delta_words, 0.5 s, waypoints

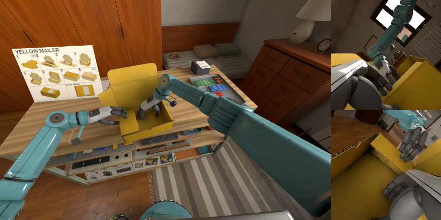R -84 495 398, -1 100 1, -98 0 -22, 52, tips 16 13 124, 21 80 125, 4 81 125. L -207 440 339, 54 78 32, -72 63 -30, 32, tips 16 -17 124, 21 -64 126, 4 -64 125. Base. Head -4 48. Camera 1332, 0 74 67, 100 0 0

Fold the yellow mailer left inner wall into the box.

R right 3 down 15 near 3 tipright 1 open 1t507500501i500503500m500499500 L right 6 down 9 away 7 tipnear 5 tipleft 14 close 2t500499500i500500499m500501501 B500500500
